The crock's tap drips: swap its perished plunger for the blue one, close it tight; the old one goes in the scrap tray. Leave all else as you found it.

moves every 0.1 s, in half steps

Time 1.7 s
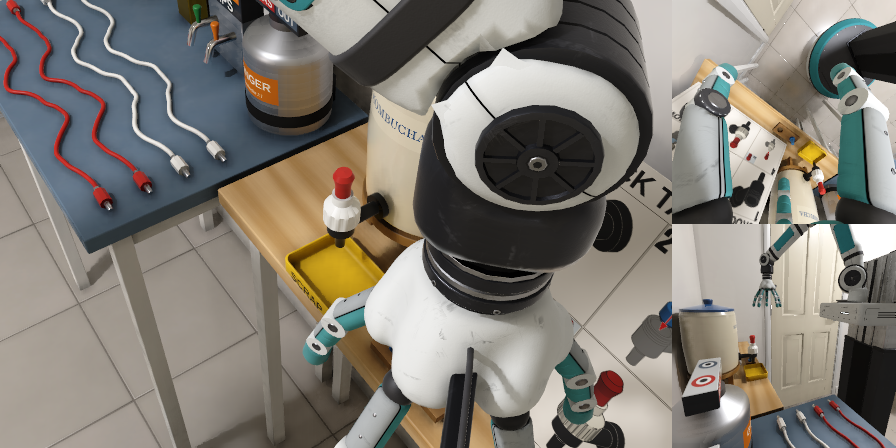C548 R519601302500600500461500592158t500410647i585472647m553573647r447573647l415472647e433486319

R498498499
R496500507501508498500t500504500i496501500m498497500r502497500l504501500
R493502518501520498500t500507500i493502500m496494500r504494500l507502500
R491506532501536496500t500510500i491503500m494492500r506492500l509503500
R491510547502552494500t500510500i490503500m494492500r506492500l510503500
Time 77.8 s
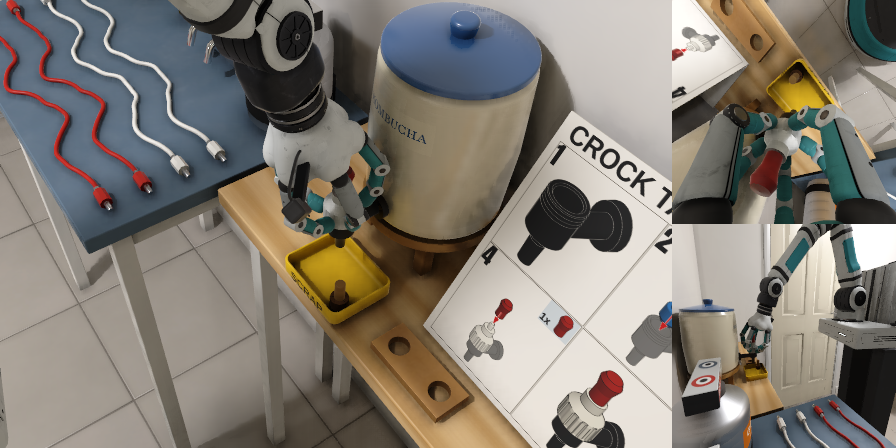C548 R505644387529595507459506591037t500474645i523490642m515521644r485523646l472494646e430508343

R500498497533596508500i495506499m493492496r507486492l518499491
R498498496532598506500
R498498496533598505500
R497498497533596505500t500506498i494506498m492490494r507484491
R497498497532596506500
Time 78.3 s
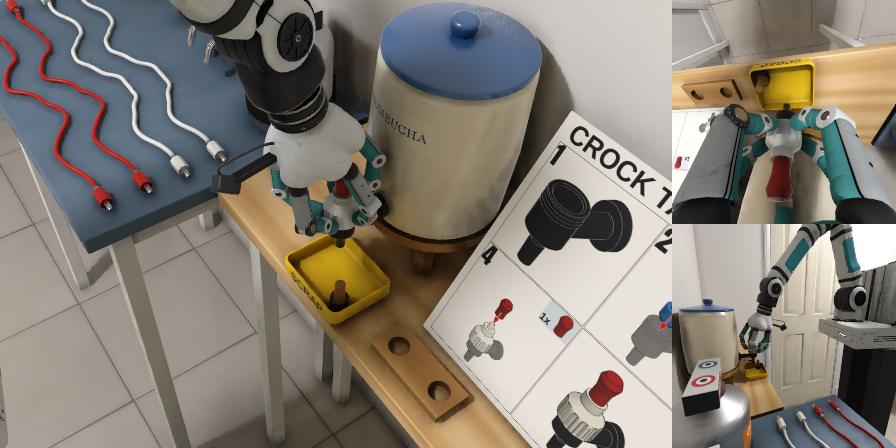C548 R505644387529595507540481589037t500475644i524492643m515522645r484523646l474494644e430508343

R500498497532596506500t500504499r508483490l516498493
R500500497533596505500
R497500497533596505500i492507496m491489493r509484490l514497494
R497500497532596506500
R498500499532596506500m489489492r509485491l512496496
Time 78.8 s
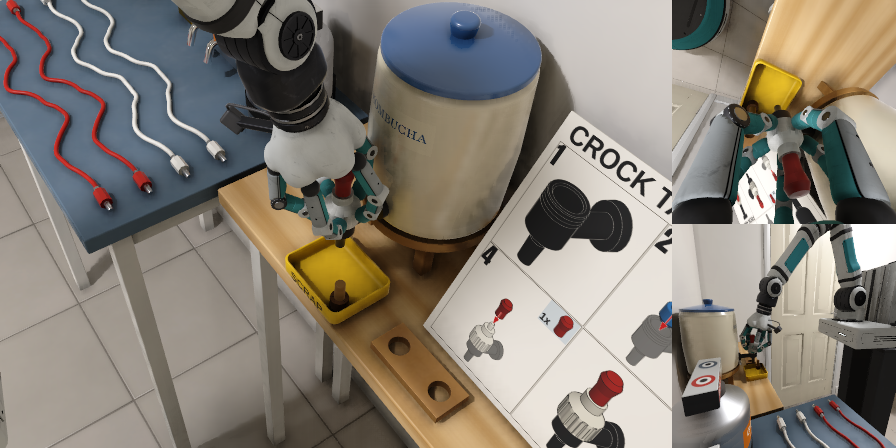C548 R505644387529596506596471504037t500474644i526493645m517522646r484521645l476494642e430508343

R498500499533596505500
R498500499533596505500i490505495m488489491r508487492l511496498
R498500499533598505500
R497502500533598505500i488504494r508489494l510498498
R497502500533594505500
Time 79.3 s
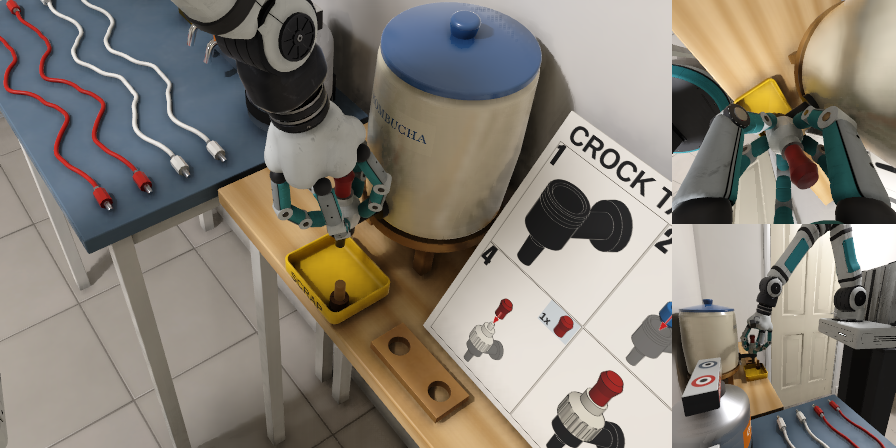C548 R505644387529596507565486426036t500473645i527494646m516522645r485519642l477492642e431508343

R497502500529580504500t500507497r507492496l510500497
R499502502521562503500i486504493
R499500502513536500500t500508496i485504492m488491493r506493498l509501497
Rr506494498
R500500500503502497500l508501498
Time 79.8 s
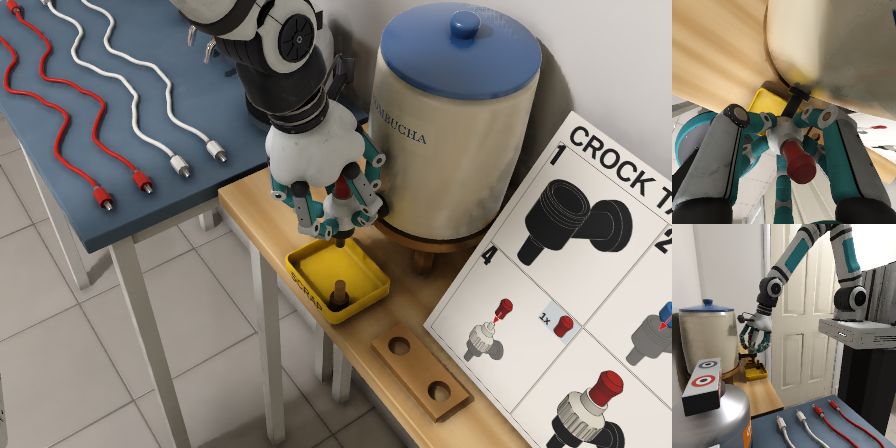C548 R505644387529596507523500403036t500473645i528493646m516521645r485519643l477491643e431509343

Ri485503492r507493496
Ri484502492
R498498499500500500500
Rr508494496l508502498
hold
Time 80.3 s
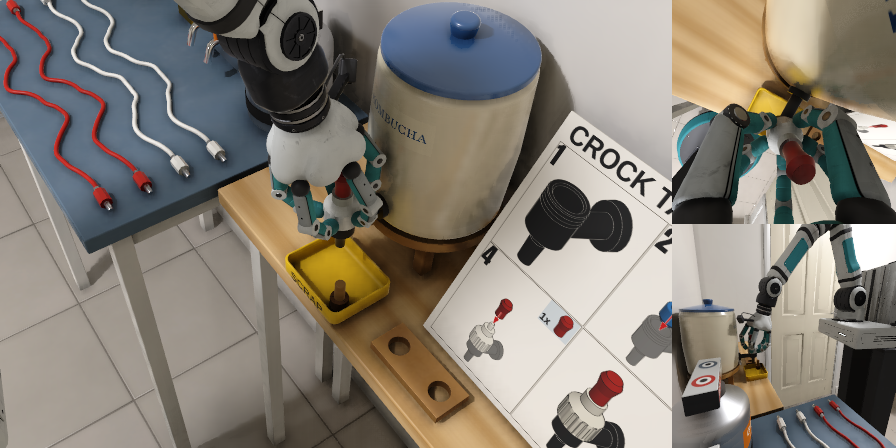C548 R505644387528596506522500402036t500473645i528493646m516521644r485519643l477491643e431509343

hold
R498498499500500500500
Ri483502492r508494497
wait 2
Ri483501491m489491493r508494496l508502498
R497498497501498496500t500504498i491501496m494495497r504497498l504501499
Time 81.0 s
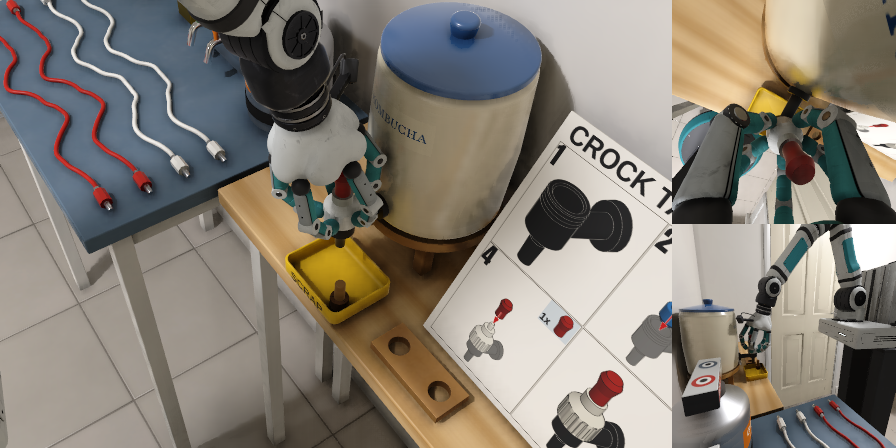C548 R505644387527596506521500402036t500473645i527492646m516521644r486520643l476491643e431509343

R497500497504496493500t500501500i500501500m500500501r500499500l501500500
R498500499505494491500t500499500i501500500m500501500r500501500l499500500
R498498499504494493500m500501500r499501500
R500498500502496494500t500499499i500499499l499500500
R500500500501498496500t500499500m500500499r499501500l499499500
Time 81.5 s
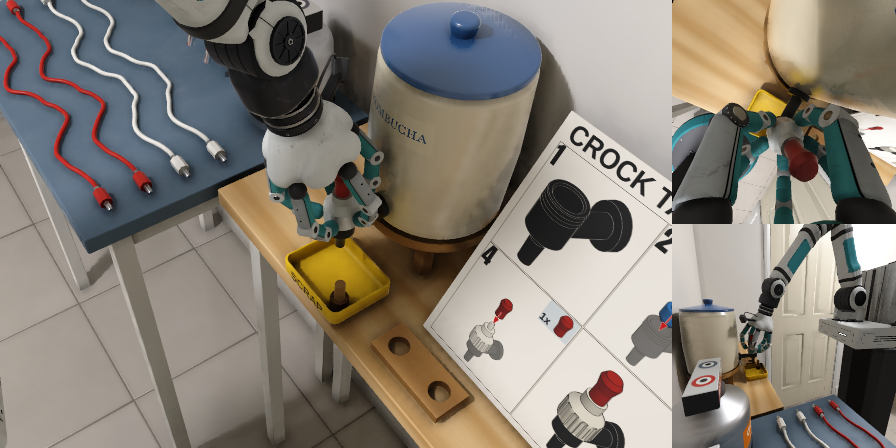C548 R505644387532594509524501403040t500471645i530492646m517523645r484521644l475491643e430508343

R498500499495484496500t500495500i504498499m503503499r497504500l495498500
R498500499485458495500t500493501i507496500m505507500r494508502l489497502
R498498499477434493500t500493501m506508501r494510502l489497503
R500498497470418492500i504498501m503505502r496506503l493498503
R500498497468408491500i501499501
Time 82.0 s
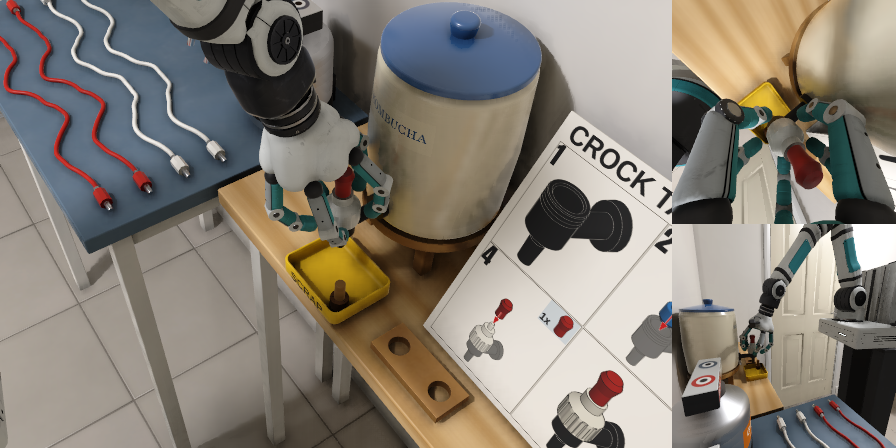C548 R505644387533594508565484426058t500464646i536489646m523530646r478530646l465488646e430508343

R500498497468406491500l500500501
R498498496467406492500t500499500
R498498496467404492500
R500498497468404491500
R500498497468406491500
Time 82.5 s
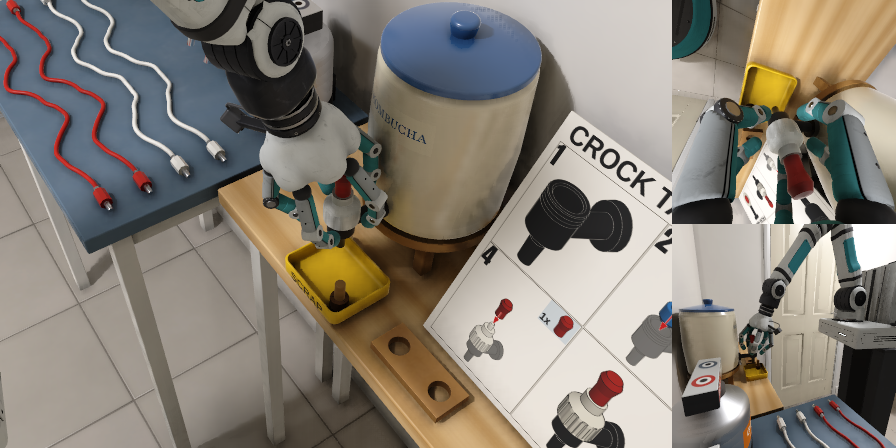C548 R505644387533594509593466513059t500462646i536488647m523531647r478530647l464488647e430508343

R500500497465406491500
R500500497465406491500l499500500
R498498499468404491500
R500496497468404491500
R498498496467406490500
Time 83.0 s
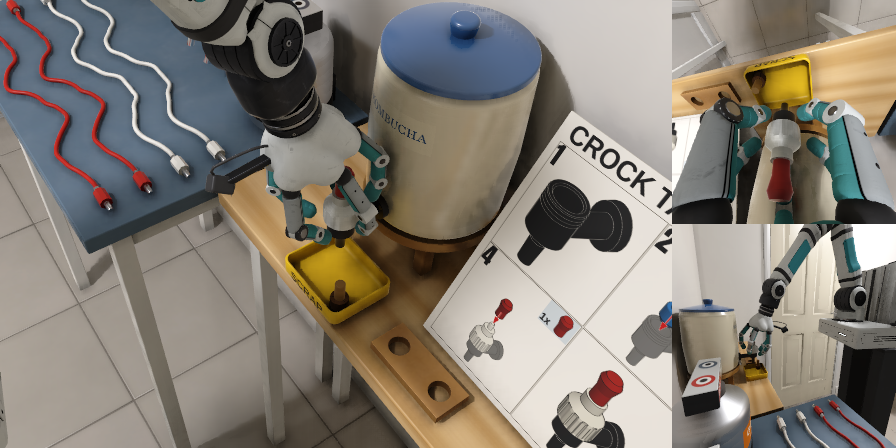C548 R505644387533594509539478589059t500462646i536488647m523531647r478530647l464488647e430508343

R498498496467406490500
R500498497467406492500
R500498497467406492500
R500500497467404490500
R500498497467404490500
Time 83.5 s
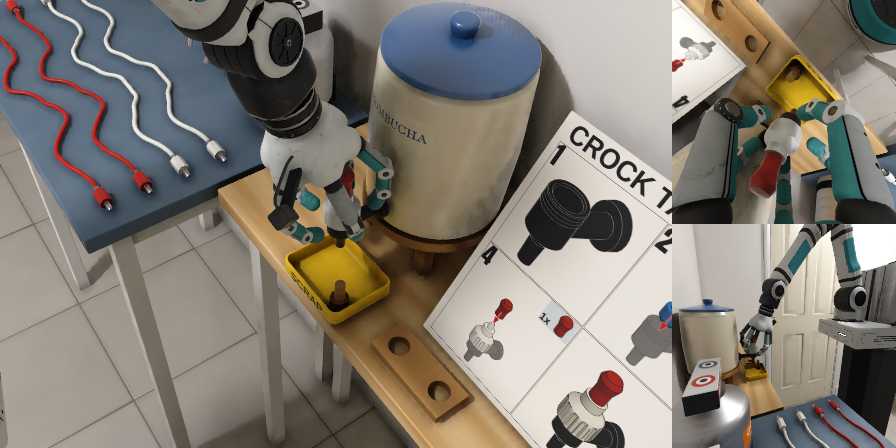C548 R505644387533594509459506591059t500462646i536488647m523531647r478530647l464488647e430508343

R500498497467406492500
R498498499467406492500
R497498497468404491500
R498496496468404491500
R498496496467406490500
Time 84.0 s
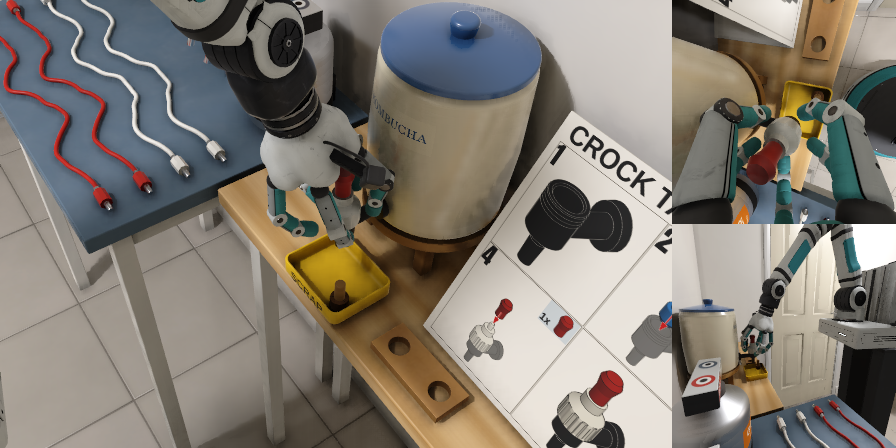C548 R505644387533594509406532508059t500462646i536488647m523531647r478530647l464488647e430508343

R500498497471414491500
R500498497476428495500
R500498497483450496500
R498498499493478496500
hold
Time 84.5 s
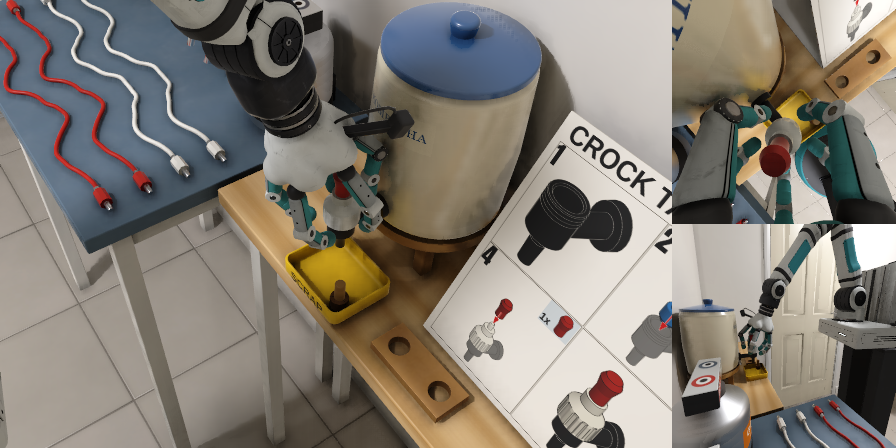C548 R505644387533594509419533451059t500462646i536488647m523531647r478530647l464488647e430508343

R500498497500500500500
hold
hold
hold
Rt500501500i498501500m499499500r501498500l502501500
R498498496502502501500t500504500i495502500m497496500r503496500l505502500
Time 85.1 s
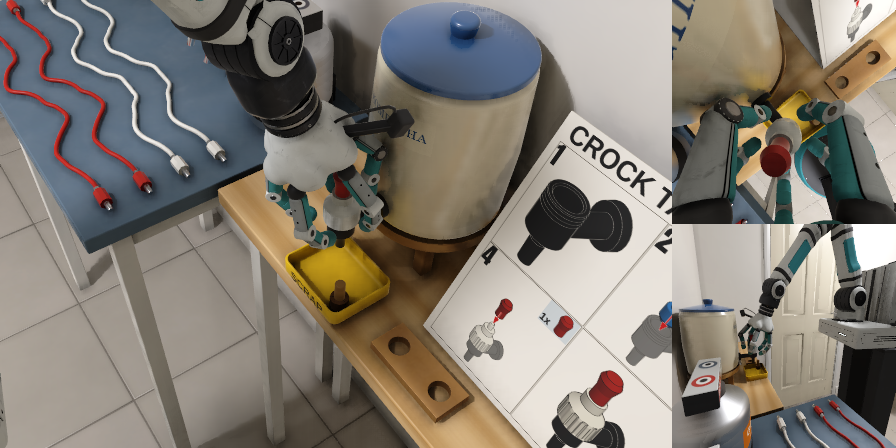C548 R505644387533594509420533450058t500463646i536488647m522530647r478530647l464488647e430508343

Rt500508500i492503500m495494500r505493500l508503500
R498498499501502498500t500510500i490503500m494492500r507491500l510503500
R498498499501502498500t500510500i494502500m494492500r504495500l507502500
R500498497502506501500t500499500i494502500m497496500r504495500l505502500
R498498496510530504500t500501499i498501499r502498499
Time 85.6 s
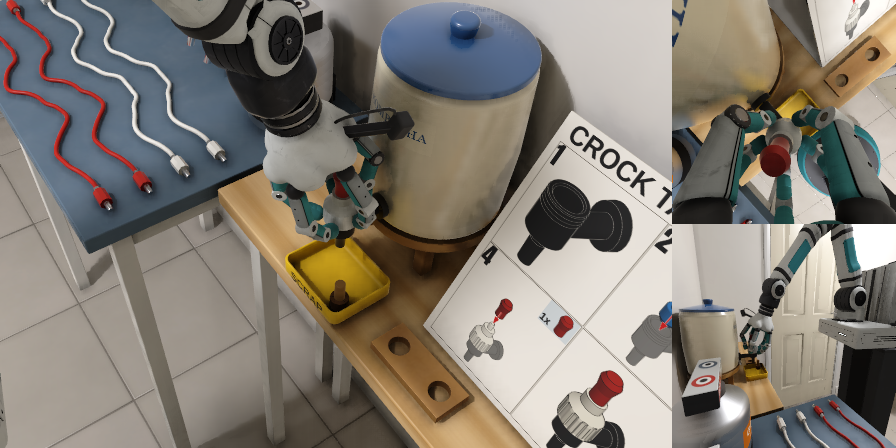C548 R505644387533594509416533456041t500470647i527491647m516522647r484523648l474492647e430508343

R497500497519556506500t500509496i488504495m494491495r508488494l511504495
R500500497528576508500t500518493i479507489m488484490r513481488l520506489
R500498497532590509500t500523489i472510483m483478484r517475482l528508483
R500498497533596510500i474510484
R498498499533598510500t500520490i477509487m485481487r515476484l527506484
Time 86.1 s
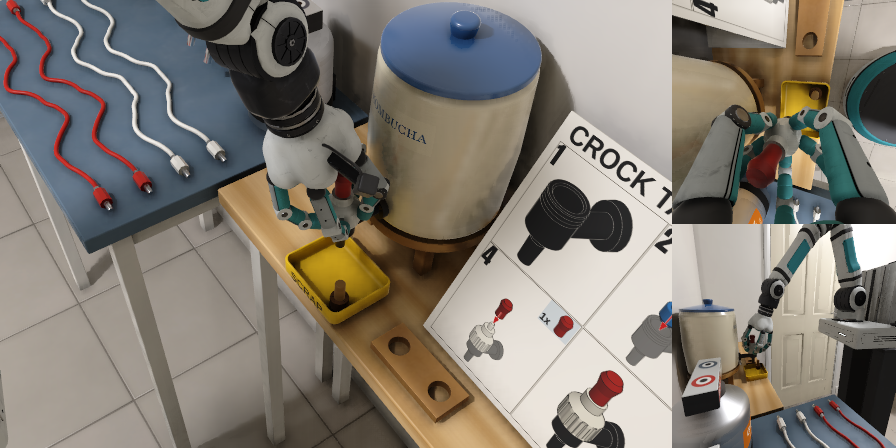C548 R505644387531595508411526538036t500473646i523492644m515520645r486522647l474494647e430508343

R498496499535598509500i479509489r514475484
R498498499533596508500t500518491i480509490m486482488r513475484l529504483
R498498499535598509500
R500500500536598507500i481508491m486481487r513473482l530502482
R500500500537598506500
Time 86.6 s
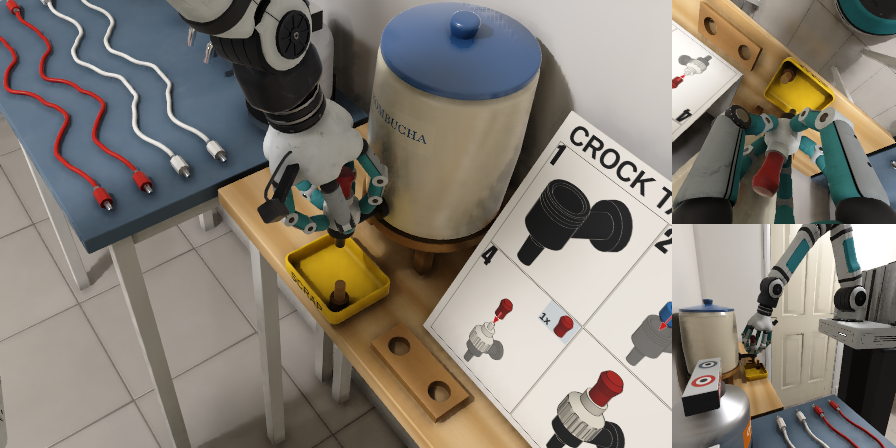C548 R505644387530595506480501598035t500475645i523493644m514521646r484522648l473494648e430508343

R500500500537598506500i479507491m485479486r515471480l533503480
R501502498537598506500
R501502498537598506500
R501502498534594503500i479507490m485479484r517473480l531503481
R500502497531586503500
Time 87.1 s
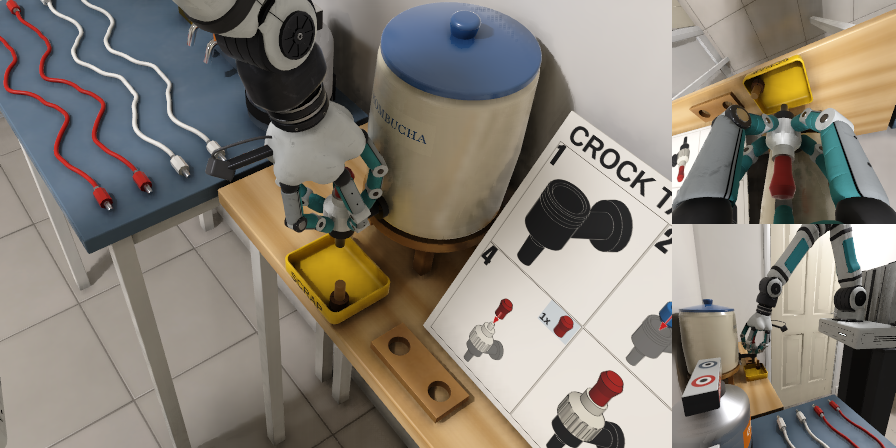C548 R505644387528596506566476571035t500476644i524494645m515521647r483522648l475494646e431509344

R500502497527572502500t500515494i478505489m483480484l529503483
R501502498520554501500m482480483
R501502498517542499500i476506488m480480483r518471478
R500502497517540499500
R500502497517540499500
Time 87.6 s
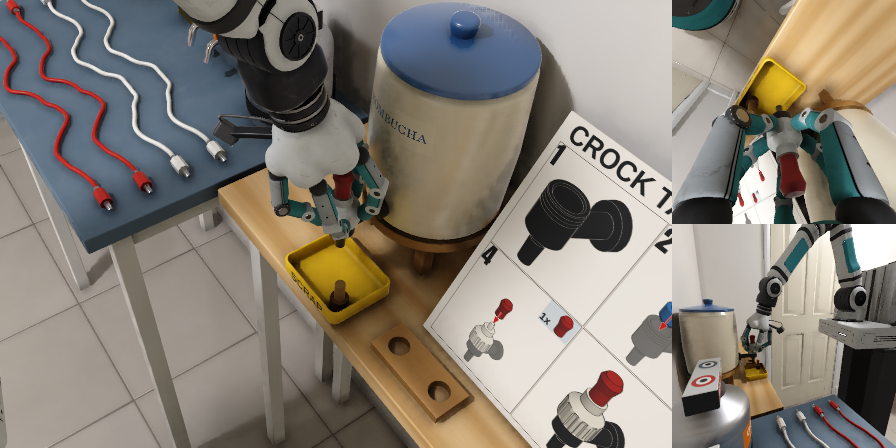C548 R505644387528596506590471532036t500476644i525494646m516521647r484522648l476494644e431509343

R500502497516538500500t500514494m479481483r517473480l527501486
R500502497516538500500
R500502497515540497500t500513494i477506487m479482483r516474481l525501487
R500502497515540497500
R498502499516538500500r515475482l524501489
